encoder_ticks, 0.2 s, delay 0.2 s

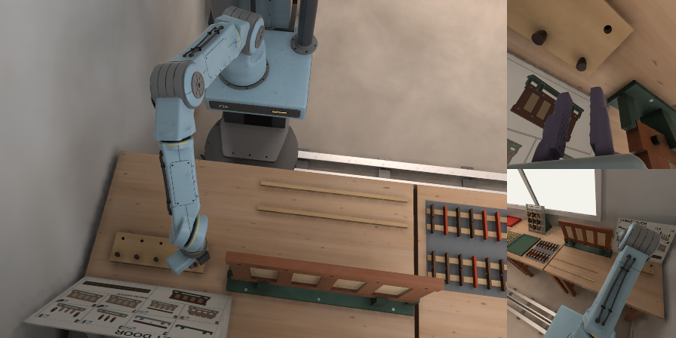R joints 15 54 20 82 -36 48 -48, 683 -30 86, 11 1 -99, -76 65 -8, 21. Torso joints 592. Base. Camera 940 180 1287, -40 -8 -91, -14 99 -2
2215,2666,2277,2985,1638,2589,1498,21,592,0,0,2048

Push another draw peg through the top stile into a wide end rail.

2198,2715,2255,2910,1634,2697,1478,21,592,0,0,2048
